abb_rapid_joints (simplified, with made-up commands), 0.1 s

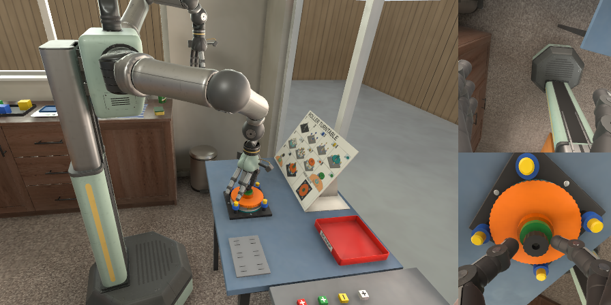R joints 95 55 -119 109 -66 -5 -70, 462 -311 92, 0 -1 -100, -84 -53 1, 35, tips 0 -27 145, 23 99 132, 0 25 147, -23 102 129. L joints 152 47 -129 123 -79 38 -115, 421 269 415, 0 0 -100, 0 -100 0, 126, tips 0 76 145, 23 -74 147, 0 -74 147, -23 -74 147. Torso joints 803. Base. Camera 91 -1064 696, 31 82 -48, 94 -34 4
T_ROB_R: MoveAbsJ [95.5,54.7,-119.4,109.2,-65.6,-5.2,-69.7], v10, fine, tool0;
T_ROB_R: g_MoveTo 34.5;
T_ROB_R: Set_thumb [0.0,-26.9,145.2];
T_ROB_R: Set_index [23.0,99.2,132.2];
T_ROB_R: Set_middle [0.0,25.3,147.1];
T_ROB_R: Set_ring [-23.0,102.3,129.2];
T_ROB_L: MoveAbsJ [152.3,47.4,-128.9,123.1,-79.2,38.2,-114.8], v10, fine, tool0;
T_ROB_L: g_MoveTo 126.1;
T_ROB_L: Set_thumb [0.0,75.7,144.9];
T_ROB_L: Set_index [23.0,-74.0,146.6];
T_ROB_L: Set_middle [0.0,-74.0,146.6];
T_ROB_L: Set_ring [-23.0,-74.0,146.6];
Set_torso [802.6];
Set_base [0.0,0.0,0.0];

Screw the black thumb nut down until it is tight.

T_ROB_R: MoveAbsJ [97.8,54.0,-122.7,109.5,-63.8,-4.5,-95.6], v150, fine, tool0;
T_ROB_R: Set_thumb [0.0,-26.6,145.1];
T_ROB_R: Set_index [23.0,102.7,128.6];
T_ROB_R: Set_middle [0.0,25.5,147.0];
T_ROB_R: Set_ring [-23.0,102.4,129.7];
Set_base [-0.2,0.1,0.0];
